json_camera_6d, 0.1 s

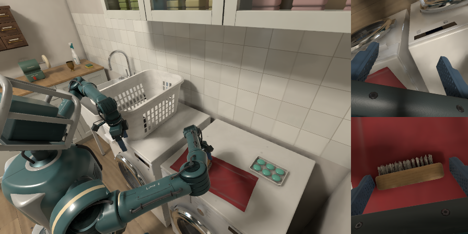R 151 249 893, 37 85 37, -54 52 -66, 110. L -243 119 841, 17 79 59, -18 -57 80, 86. Camera 1614, -7 -81 -58
{"right": {"position": [0.151, 0.249, 0.893], "rotation": [0.756, -0.050, -0.652, -0.536, 0.525, -0.661], "gripper": 0.110}, "left": {"position": [-0.243, 0.119, 0.841], "rotation": [-0.969, 0.242, -0.048, -0.181, -0.566, 0.804], "gripper": 0.086}}

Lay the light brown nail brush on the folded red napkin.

{"right": {"position": [0.151, 0.251, 0.895], "rotation": [0.685, -0.190, -0.703, -0.537, 0.520, -0.665], "gripper": 0.110}, "left": {"position": [-0.243, 0.119, 0.841], "rotation": [-0.969, 0.243, -0.048, -0.182, -0.566, 0.804], "gripper": 0.086}}
